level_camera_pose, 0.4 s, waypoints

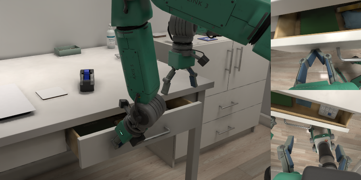R 147 345 878, 0 100 0, 84 0 55, 110. L -58 484 763, -42 78 47, 76 2 65, 0. Base. Camera 524, 0 37 93, 100 0 0
R537586469500600500584500555110 L485621441458578547576502565000 B500500500

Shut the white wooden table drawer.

L476621455443557559572501569000
